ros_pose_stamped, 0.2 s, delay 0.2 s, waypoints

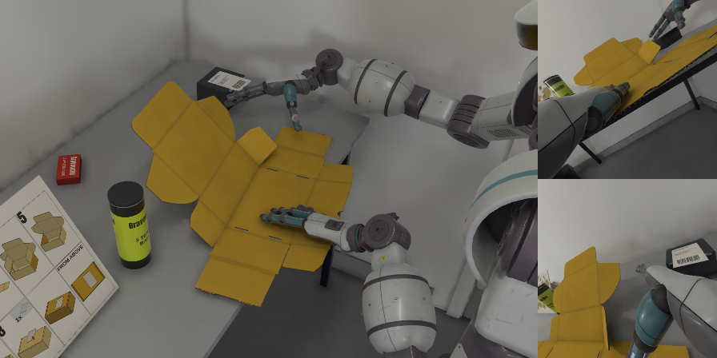R 784 -372 882, -9 87 -49, 99 11 0, 119, tips -2 -32 139, 37 177 120, 6 190 126. L 515 -95 744, 37 -1 -93, -93 -3 -37, 35, tips 72 -128 92, 37 -177 120, 7 -189 126. Base. Camera 172 840 1810, 33 -68 -65, -88 -47 4
right_pose: {position: {x: 0.7837, y: -0.3719, z: 0.8821}, orientation: {x: -0.575, y: -0.642, z: -0.340, w: 0.376}}
right_gripper: {position: 0.1190}
right_thumb: {thumb_x: -0.0019, thumb_y: -0.0325, thumb_z: 0.1390}
right_index: {index_x: 0.0375, index_y: 0.1773, index_z: 0.1198}
right_middle: {middle_x: 0.0064, middle_y: 0.1897, middle_z: 0.1260}
left_pose: {position: {x: 0.5149, y: -0.0954, z: 0.7444}, orientation: {x: -0.703, y: 0.686, z: -0.138, w: 0.130}}
left_gripper: {position: 0.0346}
left_thumb: {thumb_x: 0.0718, thumb_y: -0.1281, thumb_z: 0.0917}
left_index: {index_x: 0.0375, index_y: -0.1768, index_z: 0.1199}
left_middle: {middle_x: 0.0067, middle_y: -0.1893, middle_z: 0.1259}
base: {forward: 0.0000, left: 0.0000, turn_left: 0.000}

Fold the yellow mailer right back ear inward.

right_pose: {position: {x: 0.7911, y: -0.3674, z: 0.8836}, orientation: {x: -0.581, y: -0.630, z: -0.349, w: 0.379}}
right_thumb: {thumb_x: -0.0017, thumb_y: -0.0348, thumb_z: 0.1375}
right_index: {index_x: 0.0377, index_y: 0.1768, index_z: 0.1200}
right_middle: {middle_x: 0.0067, middle_y: 0.1894, middle_z: 0.1261}
left_pose: {position: {x: 0.5154, y: -0.0945, z: 0.7437}, orientation: {x: -0.704, y: 0.686, z: -0.135, w: 0.127}}
left_gripper: {position: 0.0327}
left_thumb: {thumb_x: 0.0728, thumb_y: -0.1282, thumb_z: 0.0917}
left_index: {index_x: 0.0380, index_y: -0.1767, index_z: 0.1201}
left_middle: {middle_x: 0.0057, middle_y: -0.1884, middle_z: 0.1278}
base: {forward: 0.0000, left: 0.0002, turn_left: 0.000}
